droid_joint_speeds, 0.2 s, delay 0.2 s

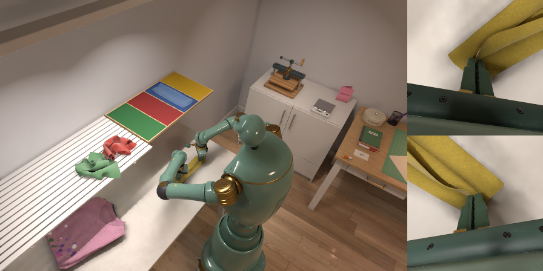R joints 72 31 -89 98 95 -97 47, 455 -128 808, 2 -1 -100, 78 -63 2, 2. L joints 74 25 -92 92 96 -96 48, 463 92 809, 1 1 -100, -78 -63 -1, 3. Torso joints 319. Base. Camera -220 960 2302, 37 -61 -70, -81 -58 8

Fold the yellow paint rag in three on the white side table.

[-0.02, 0.04, 0.06, -0.17, -0.01, 0.07, -0.25, 0.80, -0.01, 0.04, 0.05, -0.15, 0.01, 0.05, -0.22, 0.80, 0.000, 0.000, 0.000, 0.00]
